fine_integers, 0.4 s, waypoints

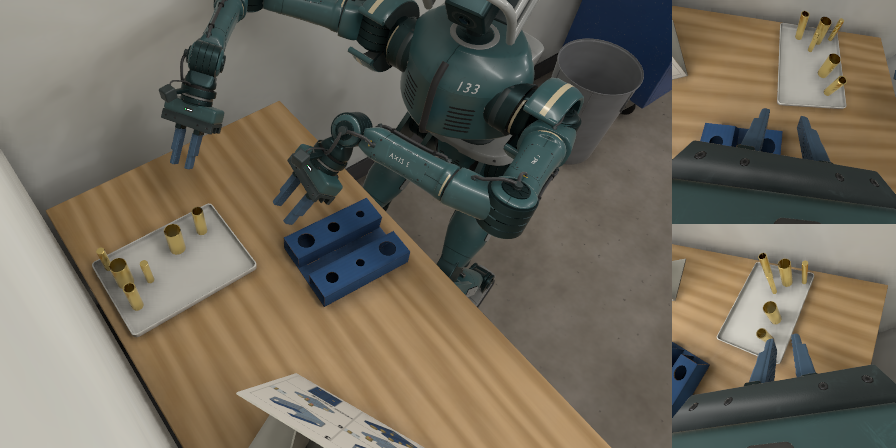R 587 -292 155, 63 22 -75, 34 -94 1, 22. L 529 -53 157, 61 -22 -76, -35 -94 -1, 40. Base. Camera 1005 457 1099, -45 -36 -82, -67 74 4
58680,-29168,15492,-27867,-4992,-10613,2233,52943,-5306,15662,27982,-5062,10403,4000,0,0,0

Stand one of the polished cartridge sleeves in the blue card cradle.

58657,-29161,15514,-27858,-4989,-10629,2233,52920,-5307,15677,27983,-5064,10415,4000,6455,-4104,540
